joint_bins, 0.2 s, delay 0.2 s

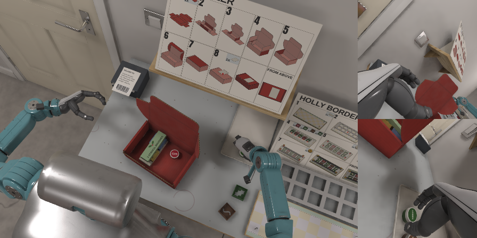R joints 48 55 -55 92 77 -48 -39, 518 -279 898, 17 -10 -98, 50 86 0, 44, tips 15 17 125, 21 76 126, 5 76 125. L joints -15 49 8 104 143 -51 -6, 382 264 1041, -6 -100 -1, -100 6 0, 60, tips 15 -10 124, 21 -84 125, 4 -84 125. Torso joints 360. Base. Camera 9 -245 2281, 35 17 -92, 44 -90 0

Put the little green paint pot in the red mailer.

127 126 128 125 128 129 126 118 128 128 128 128 128 128 128 128 128 128 128 128 128 128 128 128 161 128 128 128 128 128 128 128 128 128 128 128 128 128
